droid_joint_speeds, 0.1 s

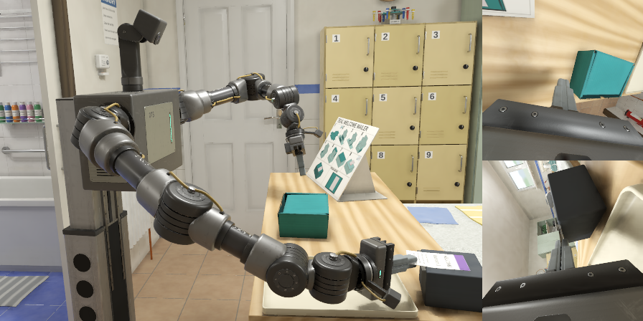R joints 65 36 -87 37 16 38 -7, 814 -344 78, 77 64 -8, -6 -5 -100, 0. L joints 109 50 -111 110 -55 9 -24, 546 256 122, 21 -36 -91, 2 -93 38, 0. Torso joints 754. Base. Camera 664 -1234 472, -22 96 -20, 98 22 -3

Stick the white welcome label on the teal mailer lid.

[0.05, 0.14, -0.05, 0.26, -0.02, -0.13, 0.01, 1.00, 0.01, 0.01, 0.00, 0.02, 0.00, -0.01, 0.01, 0.99, 0.000, 0.000, 0.000, 0.00]
